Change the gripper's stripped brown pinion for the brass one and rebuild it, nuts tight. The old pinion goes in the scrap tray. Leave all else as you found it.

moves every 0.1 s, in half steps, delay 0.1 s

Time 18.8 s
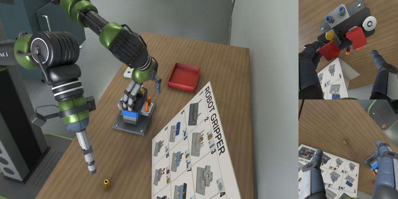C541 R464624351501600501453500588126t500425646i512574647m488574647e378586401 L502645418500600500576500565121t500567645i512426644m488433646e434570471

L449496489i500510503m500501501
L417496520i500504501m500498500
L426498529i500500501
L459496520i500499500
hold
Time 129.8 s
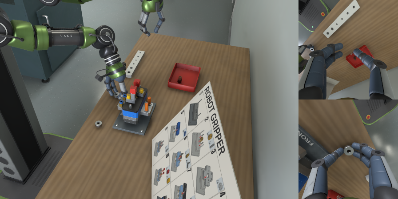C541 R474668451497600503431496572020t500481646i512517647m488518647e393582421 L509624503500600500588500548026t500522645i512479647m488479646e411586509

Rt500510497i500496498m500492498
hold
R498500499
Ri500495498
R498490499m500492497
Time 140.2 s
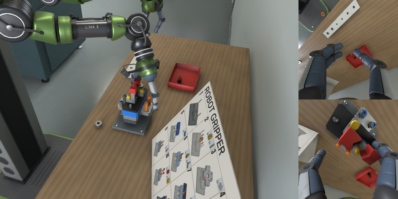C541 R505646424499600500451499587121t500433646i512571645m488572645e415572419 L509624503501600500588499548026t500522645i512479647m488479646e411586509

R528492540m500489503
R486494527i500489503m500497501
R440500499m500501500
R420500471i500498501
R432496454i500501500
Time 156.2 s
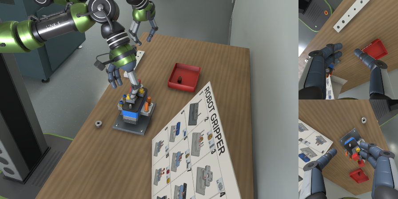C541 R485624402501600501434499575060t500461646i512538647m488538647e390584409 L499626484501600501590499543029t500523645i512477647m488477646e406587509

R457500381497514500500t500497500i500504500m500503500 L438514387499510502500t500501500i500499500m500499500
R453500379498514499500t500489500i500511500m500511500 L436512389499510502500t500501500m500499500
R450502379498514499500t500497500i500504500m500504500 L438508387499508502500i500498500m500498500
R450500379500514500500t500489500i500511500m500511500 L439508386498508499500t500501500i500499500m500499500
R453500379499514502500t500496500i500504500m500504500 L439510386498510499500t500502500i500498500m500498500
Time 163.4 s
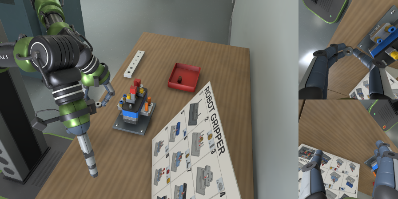C541 R464625349501600501452500588126t500425645i512574647m488574647e379586400 L464643412497600499597503523017t500519645i512485647m488485646e411582486

L615472503500502500500
L608490503500502500500
L588498503
L555508502
L528516502
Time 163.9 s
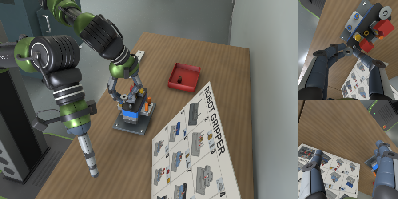C541 R465625349501600501452500588126t500425645i512574647m488574647e379586400 L488637411496600499597504522017t500519645i512485647m488485646e423577477

L506516502
L500508503
hold
hold
L499500502
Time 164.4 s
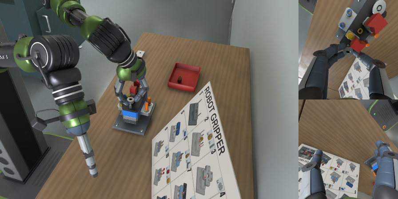C541 R464625349501600501452500588126t500425645i512574647m488574647e379586400 L490639411497600499597504522017t500519645i512485647m488485646e424577477

hold
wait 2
L499500502
L497504500
L496508499
L496510499
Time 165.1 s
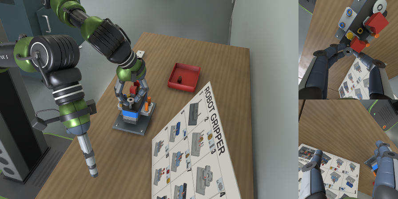C541 R465625349501600501452500588126t500425645i512574647m488574647e379586400 L490640411497600499597503522017t500519645i512485647m488485646e424576477

L497512500
L499512502
L499512502
L499512502
L499510502
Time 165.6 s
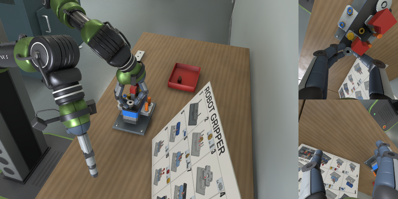C541 R465625349501600501452500588126t500425645i512574647m488574647e379586400 L490643411497600499597503522017t500519645i512485647m488485646e424576476

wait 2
Lt500493498i500506498m500505499
L499502502t500497499i500502499m500502499
L499500502t500501500i500499500m500499500
hold
L505500503500494500500t500502500i500498500m500498500
L513500506500490500500t500501500i500499500m500499500
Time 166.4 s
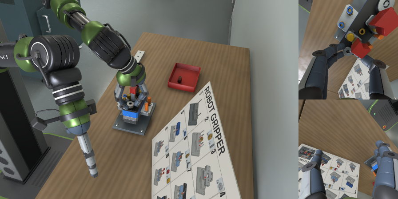C541 R465625349501600501452500588126t500425645i512574647m488574647e379586400 L490644411497600499597503522020t500521645i512484647m488484646e424576476

L520498509500482500500t500505500i500495500m500495500
L522498511501476498500i500493499m500494499
L524500512500470497500t500512500i500486498m500487499
L524502512501466496500t500505500i500494498m500495498
L524502512501464496500t500511500i500488498m500490498
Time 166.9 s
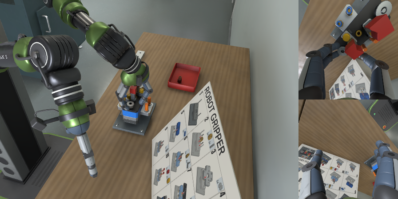C541 R464625349501600501452500588126t500425645i512574647m488574647e379586400 L494644412497600499592503538043t500529645i512469647m488469647e427574474

L522500511502462497500m500494499
L522498511502464497500t500515501i500487499m500487499
L520498507501466496500t500509500i500494499m500493499
L515498506502474497500t500514500i500490499m500486499
L513498502502480497500t500518499i500485499m500486500
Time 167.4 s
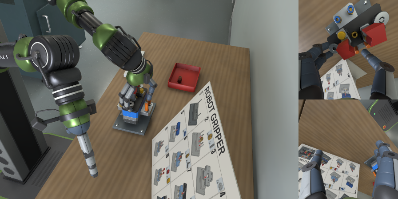C541 R465625349501600501452500588126t500425645i512574647m488574647e379586400 L498645414500600499579501561075t500543646i512448645m488454645e431571470

L526496498501488498500t500524500i500479499m500482501
L537498497t500517500i500483500
L533498509t500509500i500496502
L517498524i500504503
L492498539i500506502
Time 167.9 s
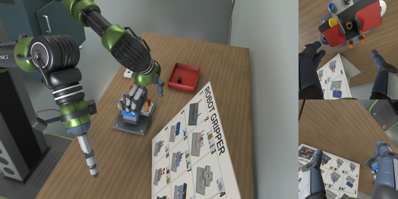C541 R465625349501600501452500588126t500425645i512574647m488574647e379586400 L504645414500600500575500566118t500567646i512429645m488435646e437565466

L472498546i500504501
L459498554i500506501
L455498554i500511503
L454498534i500512503
L459498506i500506502m500509503
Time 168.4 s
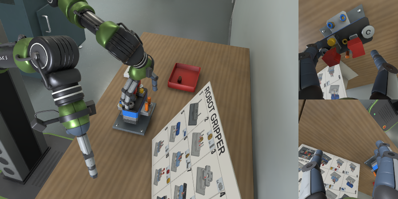C541 R464625349501600501452500588126t500425645i512574647m488574647e379586400 L498645422501600500574499567120t500567646i512433646m488426644e430574475

L494498464i500501500m500510503
L531500436i500498500m500504502
L553498439m500501501
L553500464m500499500
L537500499
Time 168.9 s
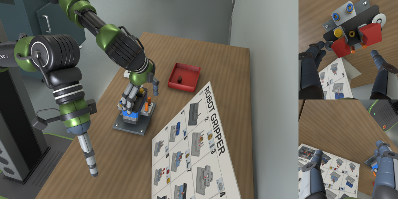C541 R465625349501600501452500588126t500425645i512574647m488574647e379586400 L502645414500600501575500566115t500567646i512435647m488435647e436566466

L517498524
L492498543
L473496549
L458500556
L455498554i500511503
